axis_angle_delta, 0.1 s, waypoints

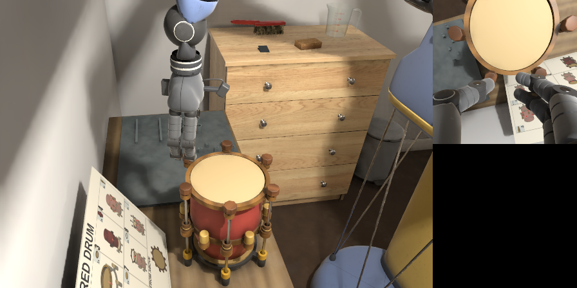R 804 33 317, 1 1 -100, 34 94 1, 33, tips 0 -29 177, 15 27 178, -15 27 178. Base. Camera 889 672 782, -19 -79 -58, -98 21 3

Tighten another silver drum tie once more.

position: 1.2 4.7 -0.3; rotation: -0.01 -0.01 1.00 35.1; gripper: 3.3; thumb: 0.0 0.0 0.0; index: 0.0 0.0 0.0; middle: 0.0 0.0 0.0
base: 0.0 0.0 0.0
